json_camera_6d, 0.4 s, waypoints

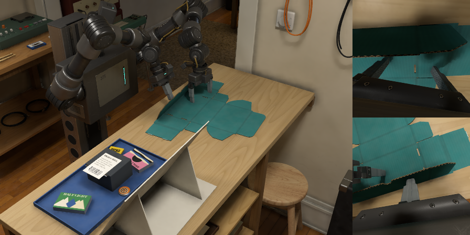R -25 -91 1859, 38 88 28, -58 46 -67, 0. L 115 -104 1955, 7 86 51, 71 -40 58, 110. Base. Camera 1879, -1 -83 -56
{"right": {"position": [-0.025, -0.091, 1.859], "rotation": [0.720, -0.096, -0.687, -0.579, 0.464, -0.671], "gripper": 0.000}, "left": {"position": [0.115, -0.104, 1.955], "rotation": [-0.703, -0.325, 0.633, 0.708, -0.404, 0.579], "gripper": 0.110}, "base": [0.000, 0.000, 0.000]}

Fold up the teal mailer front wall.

{"right": {"position": [-0.042, -0.099, 1.866], "rotation": [0.722, -0.096, -0.686, -0.576, 0.467, -0.671], "gripper": 0.000}, "left": {"position": [0.116, -0.097, 1.961], "rotation": [-0.696, -0.336, 0.635, 0.716, -0.400, 0.572], "gripper": 0.110}, "base": [0.000, 0.000, 0.000]}
